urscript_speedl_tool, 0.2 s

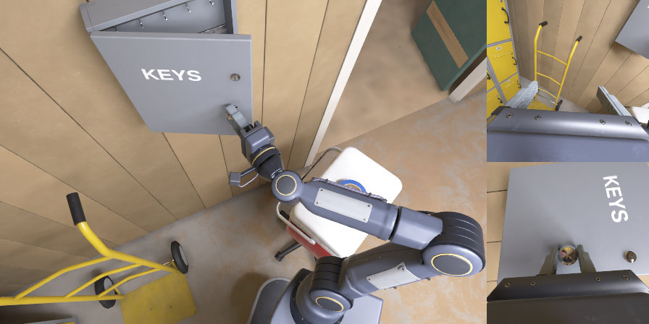R -50 626 396, -55 0 83, 1 -100 0, 34. L -105 713 -339, -61 36 71, 70 -18 69, 110. Camera 1970, -3 92 40, 100 4 0

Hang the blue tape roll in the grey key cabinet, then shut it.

speedl(in_tool([0.167, 0.001, -0.134, -0.02, 0.19, 0.00]), a=5) # right
rq_move(201) # right
speedl(in_tool([0.000, 0.000, 0.000, 0.00, 0.00, 0.00]), a=5) # left
rq_move(0) # left
